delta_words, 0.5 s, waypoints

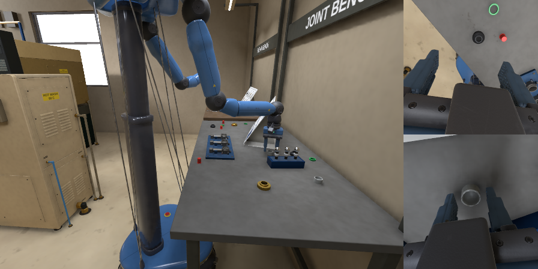R 375 394 934, 0 100 0, 95 0 -31, 46. L 94 191 1518, 0 100 0, 65 0 -76, 94. Base. Camera 424, 0 31 95, 100 0 0

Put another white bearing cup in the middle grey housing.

R down 3 close 46 L right 0 B500500500
